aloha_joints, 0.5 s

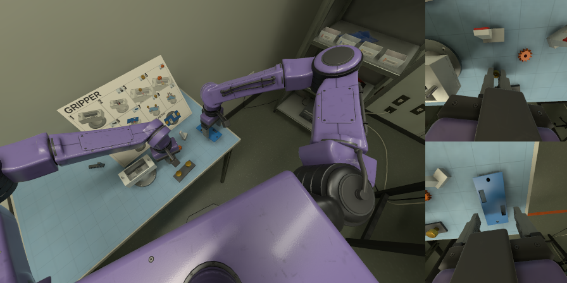R joints 109 47 54 109 -62 -77 56, 473 -203 52, 0 0 -100, 38 -92 0, 76. L joints 100 19 62 104 73 75 -117, 421 20 25, 0 0 -100, 4 -100 0, 14. Torso joints 730. Camera 111 -29 627, 45 -22 -87, -44 -90 0
[1.747, 0.329, 1.085, 1.818, 1.272, 1.317, -2.042, 0.15, 1.907, 0.818, 0.937, 1.900, -1.089, -1.343, 0.973, 0.81, 0.730]

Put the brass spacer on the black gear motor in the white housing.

[1.975, 0.574, 1.132, 2.012, 1.376, 1.477, -2.087, 0.00, 1.907, 0.816, 0.937, 1.900, -1.089, -1.343, 0.975, 0.81, 0.730]
